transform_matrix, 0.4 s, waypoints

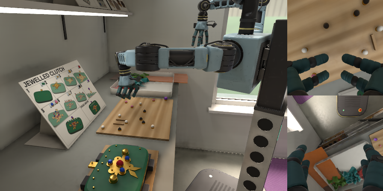R 365 -248 327, 0 0 -100, 0 100 0, 112, tips 19 -66 131, 19 66 131, -19 66 131, -19 -66 131. L 498 287 74, -15 -2 -99, -9 100 0, 21, tips 19 19 109, 19 -19 109, -19 -19 109, -19 19 109. Base. Camera -167 1001 476, 58 -73 -36, -78 -62 0
right matrix: -1.000 0.000 -0.001 0.365 0.000 1.000 0.000 -0.248 0.001 0.000 -1.000 0.327; gripper: 0.112; thumb: 0.019 -0.066 0.131; index: 0.019 0.066 0.131; middle: -0.019 0.066 0.131; ring: -0.019 -0.066 0.131
left matrix: -0.984 -0.089 -0.154 0.498 -0.087 0.996 -0.017 0.287 0.155 -0.003 -0.988 0.074; gripper: 0.021; thumb: 0.019 0.019 0.109; index: 0.019 -0.019 0.109; middle: -0.019 -0.019 0.109; ring: -0.019 0.019 0.109
base: 0.000 0.000 0.000

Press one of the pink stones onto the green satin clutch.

right matrix: -1.000 0.000 -0.002 0.365 0.000 1.000 0.002 -0.249 0.002 0.002 -1.000 0.327
left matrix: -0.972 0.189 -0.141 0.559 0.187 0.982 0.024 0.233 0.143 -0.003 -0.990 0.043; ring: -0.019 0.018 0.109
